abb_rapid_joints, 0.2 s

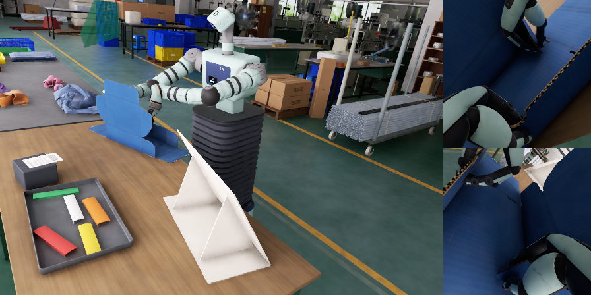R joints 58 24 -17 54 92 -91 -33, 624 -150 825, 2 0 -100, 30 95 1, 0, tips 13 32 104, 20 42 104, 2 43 104. L joints 83 17 -76 79 85 -101 123, 503 -61 843, -26 -4 -97, -95 -18 26, 0, tips 13 -30 104, 17 -39 103, 4 -40 104. Torso joints 230. Base. Camera 1388 1231 1462, -68 -61 -40, -70 71 10
T_ROB_R: MoveAbsJ [57.7,23.7,-16.6,53.6,92.5,-91.2,-33.0], vmax, fine, tool0;
T_ROB_R: g_MoveTo 0.0;
T_ROB_R: Set_thumb [13.1,32.1,103.7];
T_ROB_R: Set_index [19.6,41.5,103.9];
T_ROB_R: Set_middle [2.3,42.7,104.4];
T_ROB_L: MoveAbsJ [83.0,16.7,-75.9,78.6,85.3,-101.4,122.5], vmax, fine, tool0;
T_ROB_L: g_MoveTo 0.0;
T_ROB_L: Set_thumb [13.1,-30.2,103.5];
T_ROB_L: Set_index [17.3,-39.5,103.4];
T_ROB_L: Set_middle [3.6,-40.3,103.9];
Set_torso [229.7];
Set_base [0.0,0.0,0.0];

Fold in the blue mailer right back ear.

T_ROB_R: MoveAbsJ [59.9,23.1,-16.2,48.9,94.1,-92.8,-37.6], vmax, fine, tool0;
T_ROB_R: Set_thumb [14.1,54.2,93.6];
T_ROB_R: Set_index [16.2,29.8,97.9];
T_ROB_R: Set_middle [3.7,35.5,100.7];
T_ROB_L: MoveAbsJ [83.8,14.7,-76.2,76.7,86.3,-102.8,126.3], vmax, fine, tool0;
T_ROB_L: Set_thumb [17.7,-65.4,82.5];
T_ROB_L: Set_index [15.3,-19.6,90.5];
T_ROB_L: Set_middle [4.8,-29.9,98.0];
Set_base [-0.1,0.1,0.0];
